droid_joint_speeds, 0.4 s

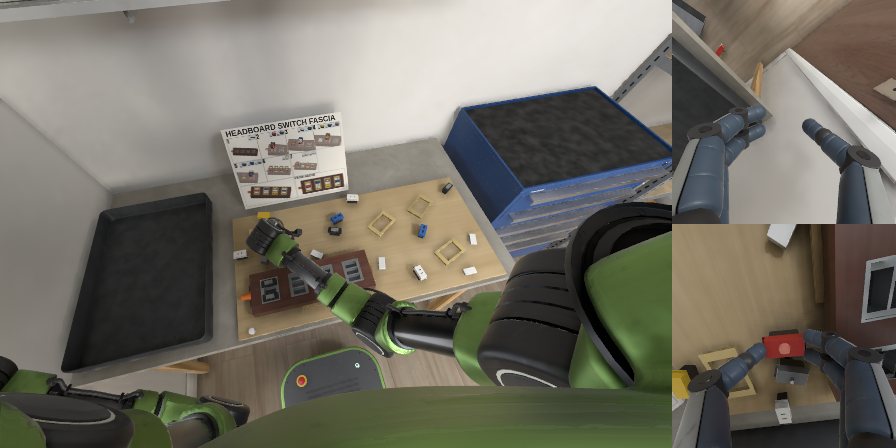R joints -39 14 83 -29 -69 -131, 521 73 61, 0 0 -100, -99 11 0, 39, tips 0 -28 145, 12 28 146, -12 28 147. L joints 63 -6 138 -44 -101 -122, 159 570 248, 2 24 -97, -75 64 14, 40, tips 0 29 146, 12 -28 147, -12 -28 147. Torso joints 709. Base. Head -14 59. Camera 99 -14 879, 50 -12 -86, -24 -97 0

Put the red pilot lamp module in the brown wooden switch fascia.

[-0.11, -0.14, 0.28, -0.43, -0.31, 1.12, 0.80, 0.000, -0.010, 0.003, 0.000, 0.009, 0.002, 0.000, 0.009, 0.003, 0.00, 0.00, 0.00, 0.00, 0.00, 0.00, 0.68, 0.000, 0.000, 0.000, 0.000, 0.000, 0.000, 0.000, 0.000, 0.000, 0.000, 0.000, 0.000, 0.000, 0.00, 0.00]
